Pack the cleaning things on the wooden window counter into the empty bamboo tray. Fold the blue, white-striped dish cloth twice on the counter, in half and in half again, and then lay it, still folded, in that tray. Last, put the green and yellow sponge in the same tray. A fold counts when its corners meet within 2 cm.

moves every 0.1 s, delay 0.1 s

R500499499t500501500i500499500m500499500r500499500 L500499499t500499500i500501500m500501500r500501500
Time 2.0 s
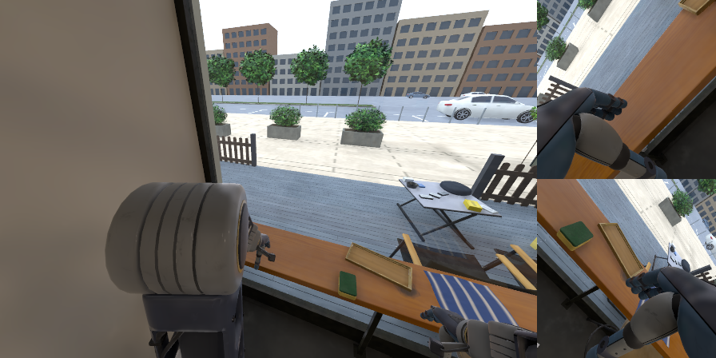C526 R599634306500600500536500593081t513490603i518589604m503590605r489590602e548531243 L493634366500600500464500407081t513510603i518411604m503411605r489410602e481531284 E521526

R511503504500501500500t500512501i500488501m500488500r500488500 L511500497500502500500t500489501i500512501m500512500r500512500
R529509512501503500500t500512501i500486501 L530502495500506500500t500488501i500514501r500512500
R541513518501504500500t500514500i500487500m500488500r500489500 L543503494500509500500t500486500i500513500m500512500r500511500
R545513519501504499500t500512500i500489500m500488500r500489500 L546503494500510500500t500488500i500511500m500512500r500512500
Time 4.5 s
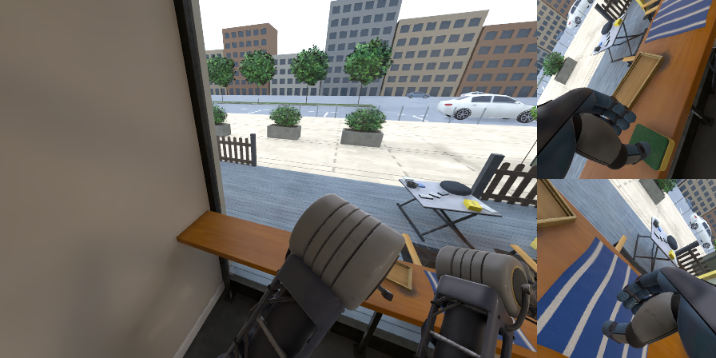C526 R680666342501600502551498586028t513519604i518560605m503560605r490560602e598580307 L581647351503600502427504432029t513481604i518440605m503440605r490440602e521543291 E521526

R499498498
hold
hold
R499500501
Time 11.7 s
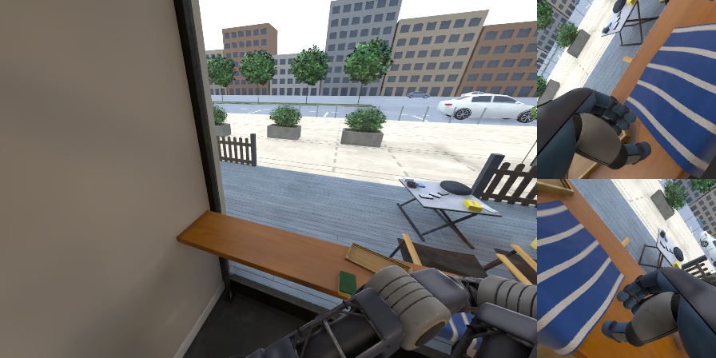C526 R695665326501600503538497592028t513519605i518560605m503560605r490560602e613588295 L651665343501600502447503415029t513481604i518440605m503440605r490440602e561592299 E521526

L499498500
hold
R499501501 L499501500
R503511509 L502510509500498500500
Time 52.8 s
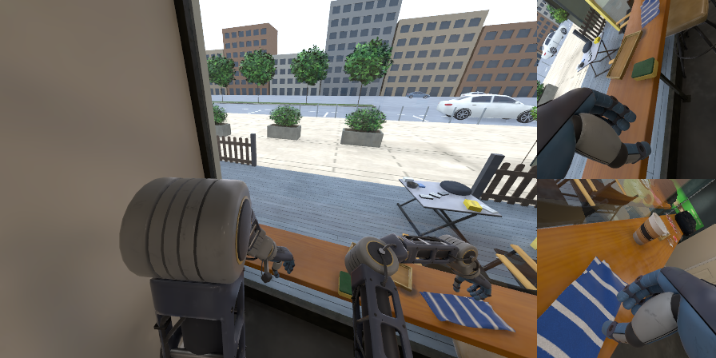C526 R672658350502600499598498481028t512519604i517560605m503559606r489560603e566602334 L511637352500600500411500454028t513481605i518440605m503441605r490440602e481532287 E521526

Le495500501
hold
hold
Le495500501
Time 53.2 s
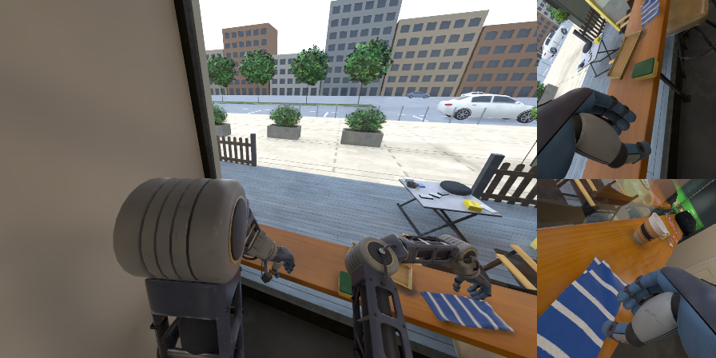C526 R672658350502600499598498481028t512519604i517560605m503559606r489560603e566602334 L511637352500600500411500454028t513481605i518440605m503441605r490440602e480532287 E521526

hold
Le494500501
hold
Le493500502
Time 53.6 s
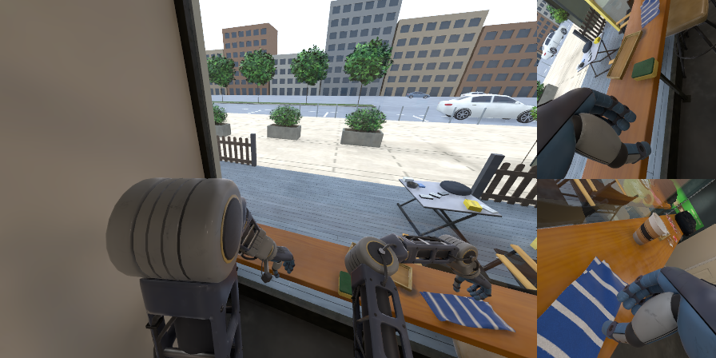C526 R672658350502600499598498481028t512519604i517560605m503559606r489560603e566602334 L511637352500600500411500454028t513481605i518440605m503441605r490440602e478532287 E521526

hold
Le491500502
Le490501502
R503500500500498499500 L506499499500499500500e491501503
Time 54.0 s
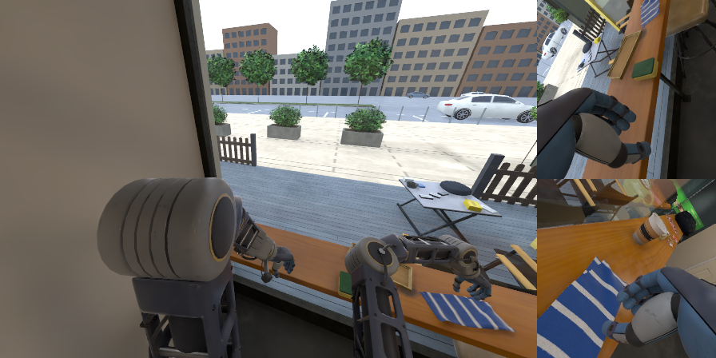C526 R672658350502600499598498481028t512519604i517560605m503559606r489560603e566602334 L511637352500600500411500454028t513481605i518440605m503441605r490440602e475532288 E521526

R513503503501492497500 L528501498501497499500e494502507
R522506505501486495500 L547502497501496498500e494504515
R526507506501484495500 L555503496501495498500e493506524
R526507506502483495500 L555503498502495498500e490510535
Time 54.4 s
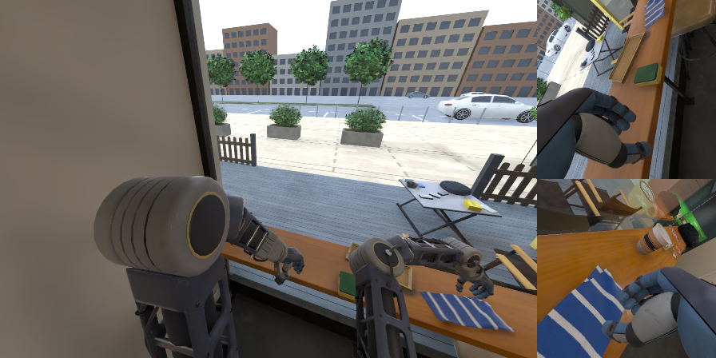C526 R679660352507600501600493495028t512519604i517560605m503559606r489560603e573601332 L525638352502600501413502450028t513481605i518440605m503441605r490440602e472534294 E521526

R526507506502483494500 L555503497502495498500e487516547
R526508506502483494500 L555502497501495498500e490522555
R526508507502483495500 L555501498502495497500
R526507506501483495500e534500481 L554503497501495498500
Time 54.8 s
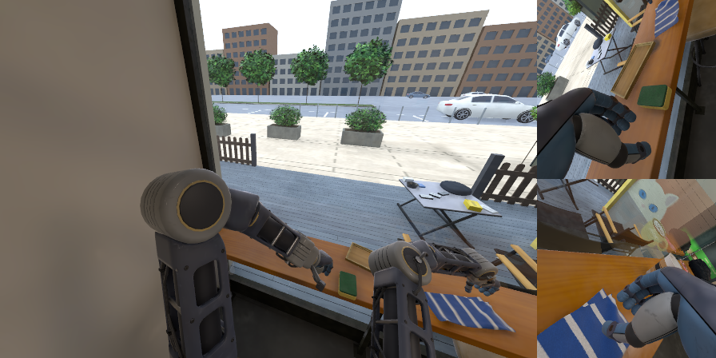C526 R689664355514599505598486517028t512519604i517560605m503559606r489560603e582599327 L546640351504600503417505445028t513481605i518440605m503441605r490440602e469539309 E521526

R526507506501483494500e535502478 L555503498502494498500
R527508506502483494500 L555505499502495498500e538523535
R527506506502483494500 L554506500502495498500e540525532
R525507506501483495500 L554508501502495498500e543526527
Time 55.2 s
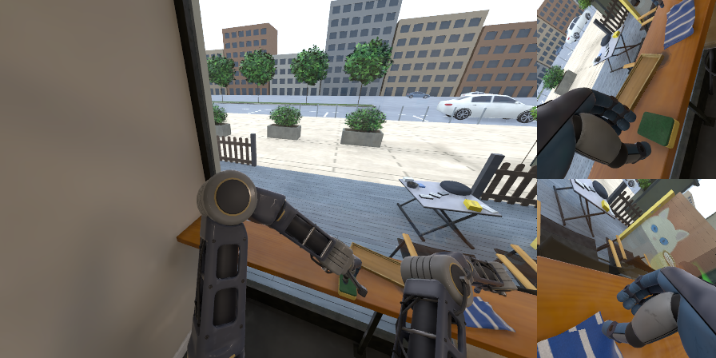C526 R703668359520597512587477543028t512519604i517560605m503559606r489560603e601600315 L573642351506600505422508438028t513481605i518440605m503441605r490440602e485552331 E521526

R521506505501484495500 L553509502502498497500e543528523
R517509504502486495500 L553510502503500495500e540529521
R512517502501492497500 L552512503503502495500e539531518
R508522501 L552514504503503495500e539533514
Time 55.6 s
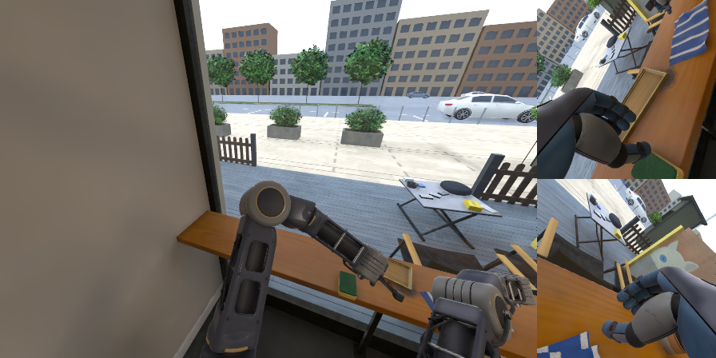C526 R711672361524595518575470560028t512519604i517560605m503559606r489560603e612610307 L597647352511599509424514436028t513481605i518440605m503441605r490440602e503564339 E521526

R503514501 L551515506504503495500e538535511
L551515506504502494500e538536508
L551515506503502494500e538536504
L551516506503503495500e537536500
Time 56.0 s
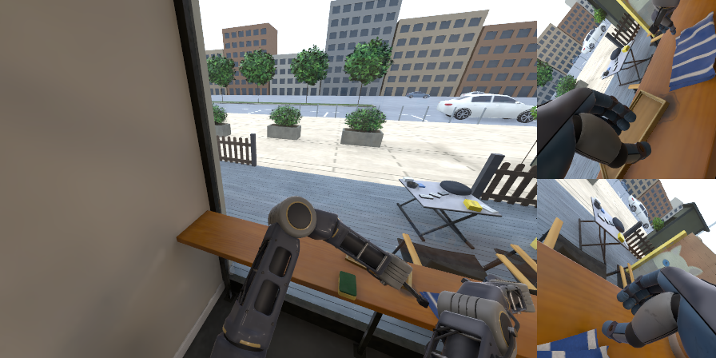C526 R713677362524596518574470560028t512519604i517560605m503559606r489560603e613615306 L617653354517598512423521439028t513481605i518440605m503441605r490440602e515575342 E521526

L550516507503503495500e537538497
R499499498 L550516507503503494500e537539493
L551516507503503494500e537539488
L550517507504503495500e538542484
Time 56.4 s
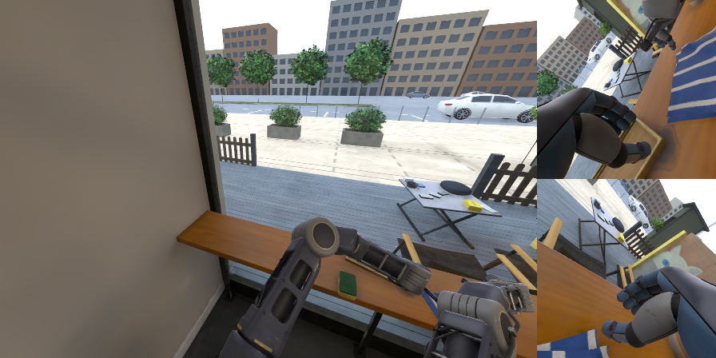C526 R713677362524595518574470560028t512519604i517560605m503559606r489560603e613615306 L639661357525596515423529443028t513481605i518440605m503441605r490440602e531591341 E521526

L546521509503502496500
L540525510502501496500
L531524511
L521519509
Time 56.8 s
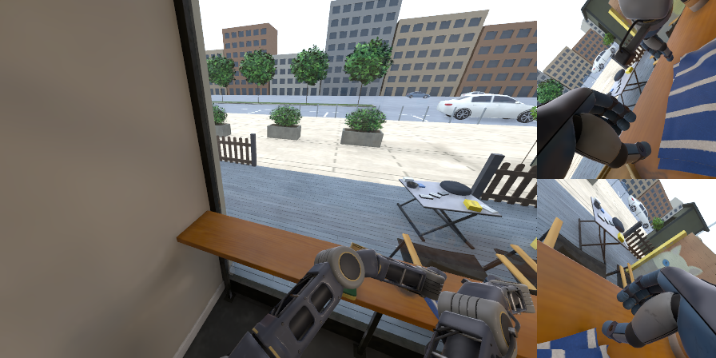C526 R713678361524596518574470560028t512519604i517560605m503559606r489560603e613615306 L661672361530594518423535447028t513481605i518440605m503441605r490440602e550614329 E521526

L510509505
R498499500
hold
hold
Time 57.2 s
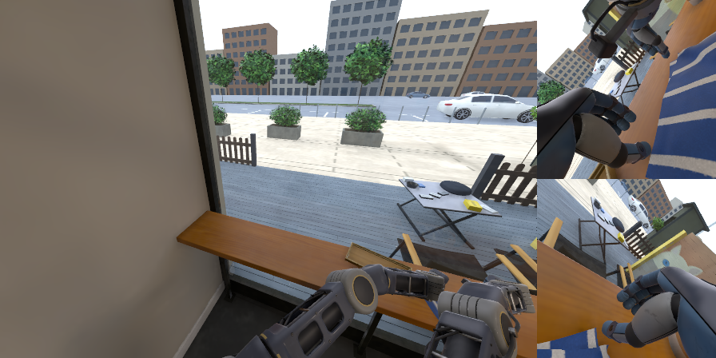C526 R713678361524596518574470560028t512519604i517560605m503559606r489560603e613615306 L666676364531593518423536447028t513481605i518440605m503441605r490440602e553620326 E521526

hold
R499498499
R498497499 L498498500
hold
hold
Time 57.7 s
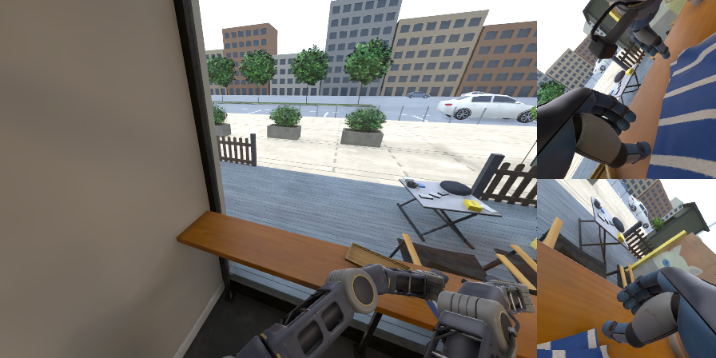C526 R713677362524596518574470560028t512519604i517560605m503559606r489560603e613615306 L665676364531593518423536447028t513481605i518440605m503441605r490440602e553620326 E521526

hold
R497504499 L498503499
R497509499 L498508499
R497510499 L498510499
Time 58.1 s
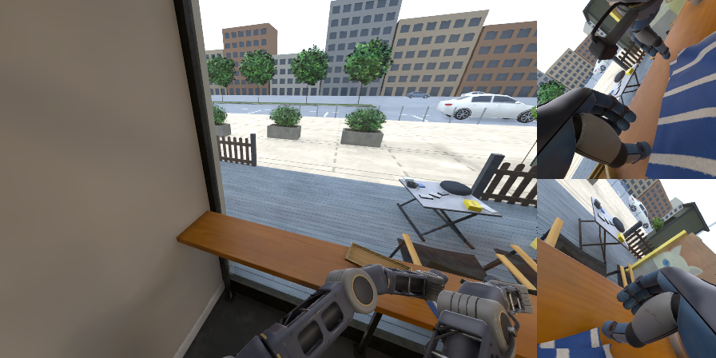C526 R712680362524596518574470560028t512519604i517560605m503559606r489560603e613616306 L665678364531593518423536447028t513481605i518440605m503441605r490440602e553621326 E521526

R498507499 L499508499
R499505499 L499506499
R499503499 L499504499
L497502499
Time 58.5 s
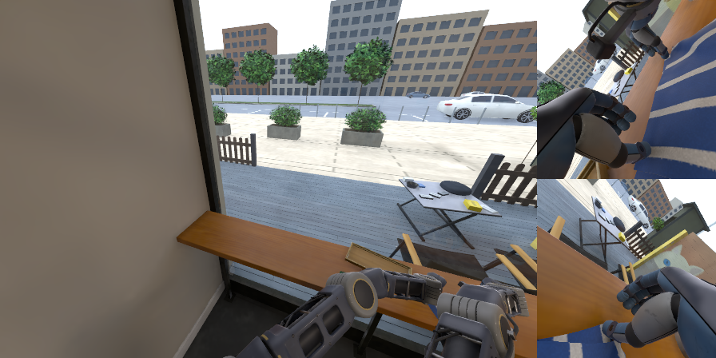C526 R712682362524595518574470560027t513520604i517560605m503559606r489560603e613617306 L665681364531593518423536447028t513481605i518440605m503441605r490440602e554623325 E521526

L496500499
L495499500
L495499500
L494499500
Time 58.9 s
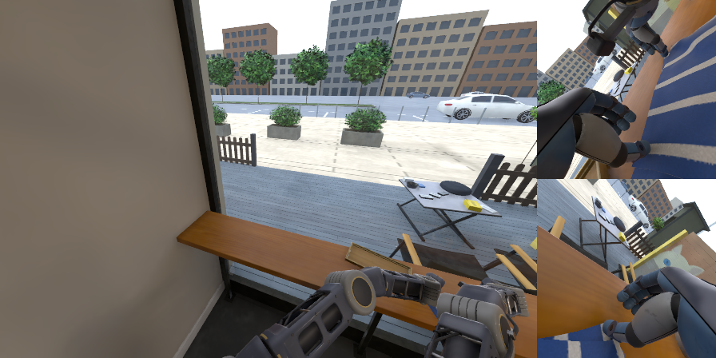C526 R712682362524596518574470560027t513520604i517560605m503559606r489560603e613617306 L664681364531593518423536447027t513480604i518440605m503441605r490440602e553622326 E521526

Rt500498501 L494499500t499502500
L495499500t499503500
L496499499
L497499499
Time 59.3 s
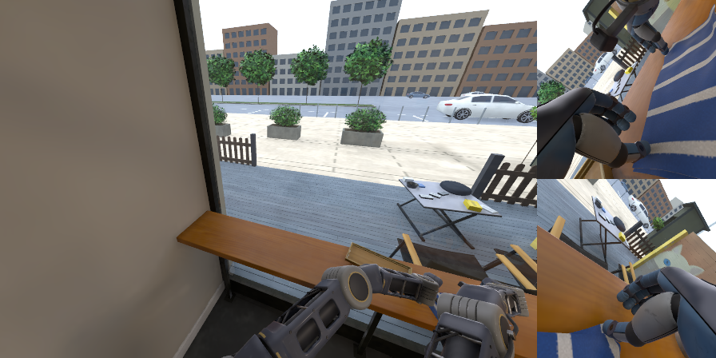C526 R712682362524596518574470560027t513520604i517560605m503559606r489560603e613617306 L662681364531593518423536447027t513480604i518440605m503441605r490440602e551620329 E521526

Rt500497501
Lt499503501
hold
Rt500497500
R499498500
R500493501t500496500
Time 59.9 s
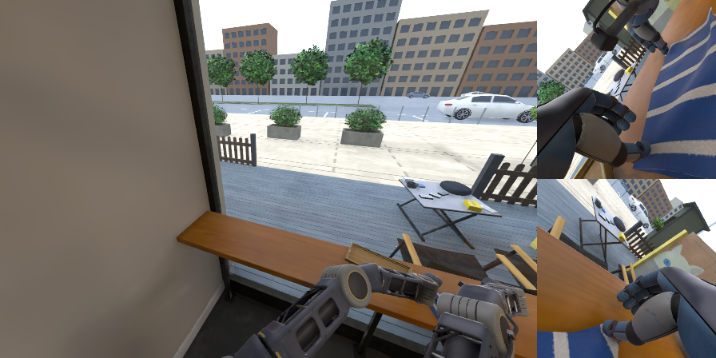C526 R712682362524596518574471560027t512520605i517560605m503559606r489560603e613617306 L662681364531593518423536447027t513480605i518440605m503441605r490440602e551620329 E521526

R501488502 L499494499
R501484501t501500500 L498489499
R501483500t500502500 L497484499t500501500
R500484499 L495482498t500499499
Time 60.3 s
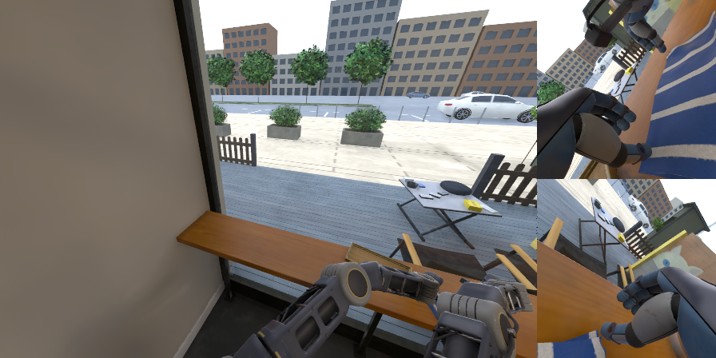C526 R713677362524596518574470560030t513517605i517560605m503559606r489560603e613616306 L662679364531593518423536447030t512483605i518440605m503441605r490440602e550618329 E521526

R499487498 L494481497
R499490499 L495482497
L497489498t500499500e496496504
L498496499
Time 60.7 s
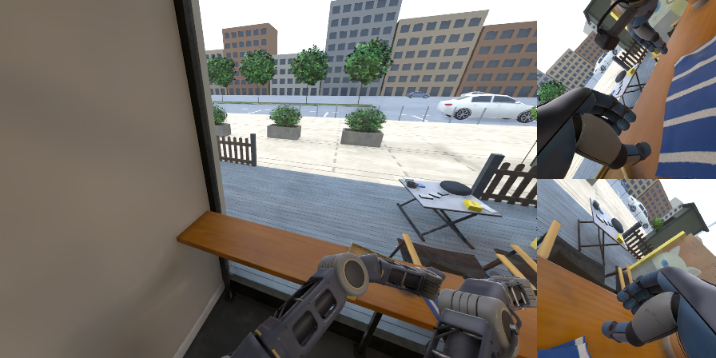C526 R713673362524595518574470560028t513519605i517560605m503559606r489560603e613613306 L660672363531593518423536447029t512482604i518440605m503441605r490440602e548611331 E521526

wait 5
L499499499
hold
hold
Rt500498500i500502500m500502500r500502500 L486492494499500502500
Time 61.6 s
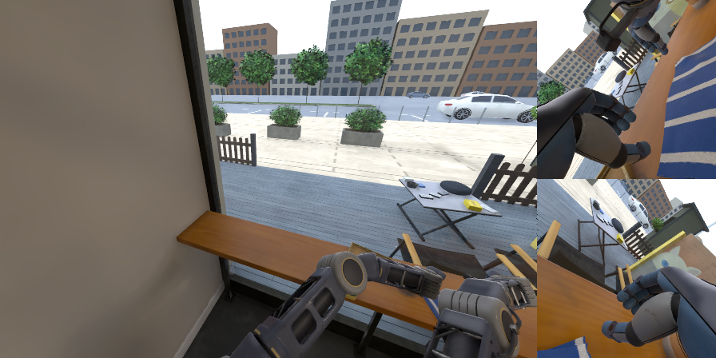C526 R713673362524596518574470560028t513519605i517560605m503559606r489560603e613613306 L660671363531593518423536447028t512481604i518440605m503441605r490440602e547611332 E521526

L473484489498499504500
L463477487497498506500
L458477484496498507500
R498498499 L455475484496498507500
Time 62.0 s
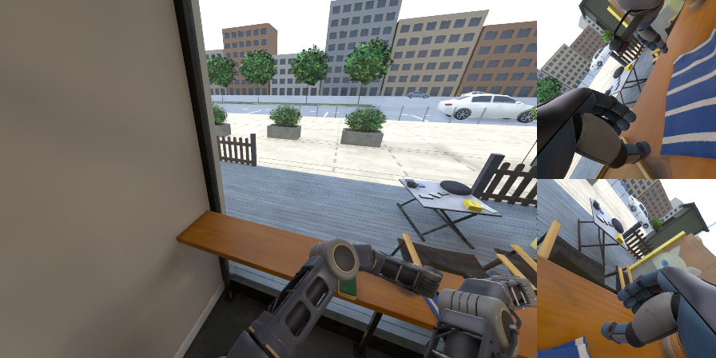C526 R713673362524596518574470560032t512517605i517561605m503561606r489561603e613613306 L648665358525596515422529445028t512481604i518440605m503441605r490440602e537595337 E521526

R497497499 L453475485496498506500e467460508
R492496497500503501500 L452477487497499506500e466463506
R487495495500507502500 L451479489497499506500e466464503
R483493495500509503500 L450480492496498506500e465466501
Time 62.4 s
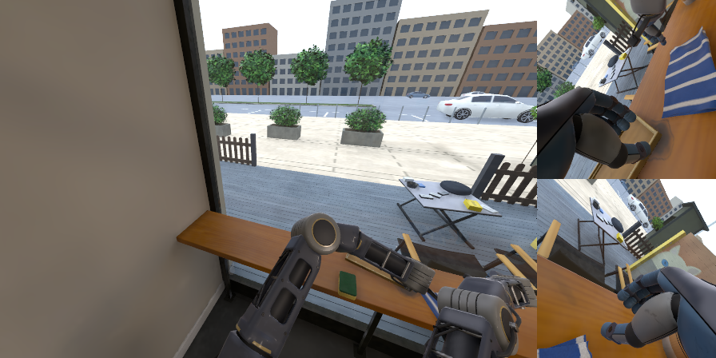C526 R711672362523596517576471558032t512517605i517561605m503561606r489562603e610608308 L628655352516598511421520442028t512481604i518440605m503441605r490440602e523578340 E521526

R483494494499509503500 L449482495496497506500e464468499
R483494494499509503500 L448485499497497505500e463470497
R483494494499509503500 L448487501497497504500e462472495
R483494495499509503500 L448489503497496503500e461474493
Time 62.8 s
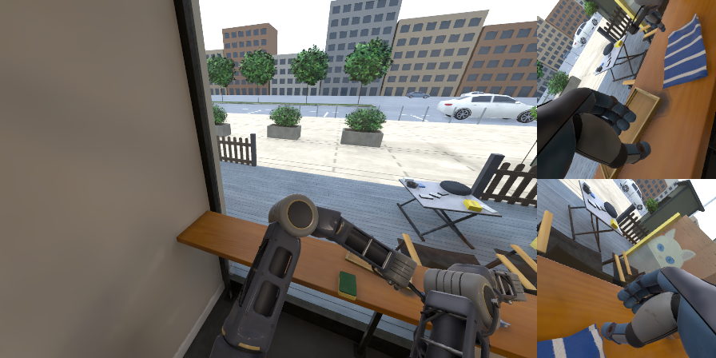C526 R705670360521597514584475549032t512517605i517561605m503561606r489562603e604602313 L609649351510599508422512438028t512481604i518440605m503441605r490440602e511568339 E521526

R483495495499509503500 L447490504498496503500e461476491
R484494494499508503500 L447490505498497503500e461477488
R484495494499508503500 L448490505497497503500e461477485
R483495494499509503500 L448491504497497503500e463478481
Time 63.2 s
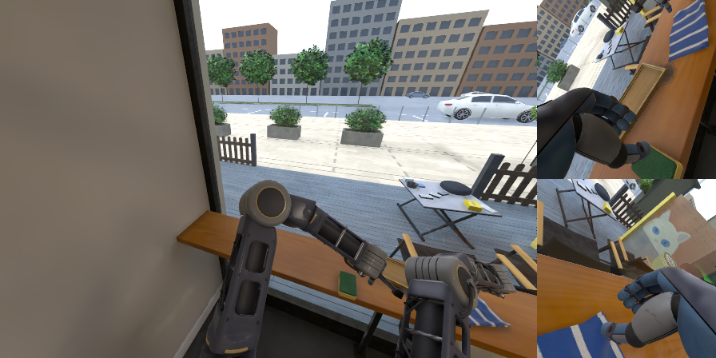C526 R698668357518598509591480536032t512517605i517561605m503561606r489562603e593597320 L584644353505600504425506434028t512481604i518440605m503441605r490440602e490555333 E521526

R483494494499509503500 L447491504498497503500e465478478
R484494494499509503500 L447492503498498503500e466479474
R484494494499509503500 L448492501498500502500e467481471
R484495494499509503500 L447494500499503501500e466483469
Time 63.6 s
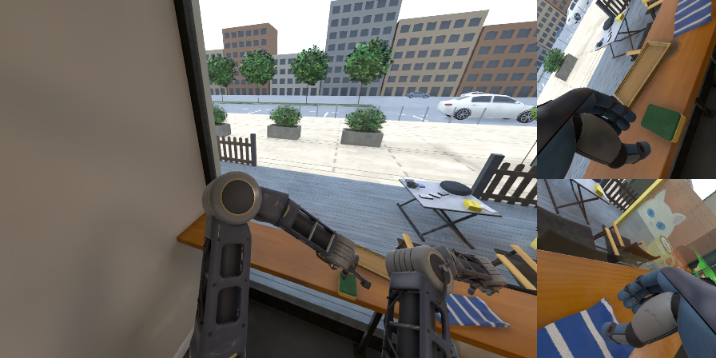C526 R691666355514599506596484524032t512517605i517561605m503561606r489562603e584597325 L561641355501600501428501431028t512481604i518440605m503441605r490440602e475545322 E521526

R484494494499509503500 L447494499500507501500e465486469
R484495494499509503500 L447495497500508501500e460493474
R484495495499508503500 L447496497499509500500
R484495494499508503500 L446497496499509500500
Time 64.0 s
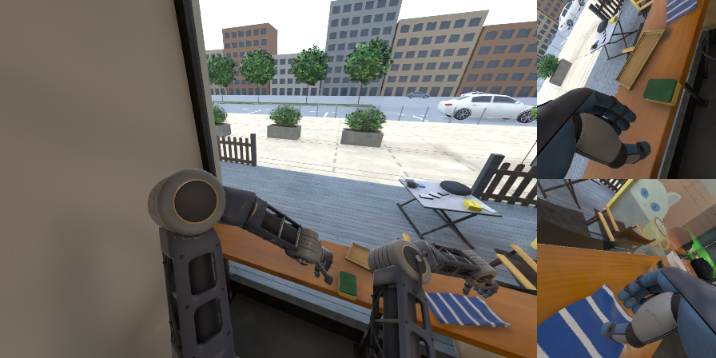C526 R684664353510599503599489511032t512517605i517561605m503561606r489562603e576598329 L539639354500600501421500438028t512481604i518440605m503441605r490440602e456543311 E521526

R483495495499509503500 L446497495500510500500
R484495494499509503500 L446496494500511500500
R484495494499509503500 L450496495500510500500
R485494494499509504500 L468498496500507501500
